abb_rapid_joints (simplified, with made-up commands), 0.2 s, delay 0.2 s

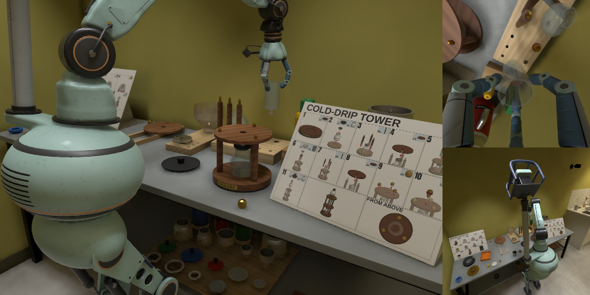R joints 26 34 79 8 55 -30, 538 -251 275, 11 0 -99, 99 0 11, 53, tips 0 -35 146, 29 17 146, -30 17 146. Torso joints 280. Base. Camera -582 -761 473, 79 51 -34, 54 -84 0
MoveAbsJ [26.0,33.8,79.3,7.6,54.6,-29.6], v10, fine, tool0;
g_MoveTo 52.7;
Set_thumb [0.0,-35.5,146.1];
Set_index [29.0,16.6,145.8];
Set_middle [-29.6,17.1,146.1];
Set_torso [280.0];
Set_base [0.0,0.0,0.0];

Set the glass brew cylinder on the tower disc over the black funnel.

MoveAbsJ [29.2,25.2,89.7,8.4,53.6,-33.4], v300, fine, tool0;
g_MoveTo 38.0;
Set_thumb [0.0,-23.7,142.4];
Set_index [16.0,9.2,141.3];
Set_middle [-16.6,6.1,141.1];
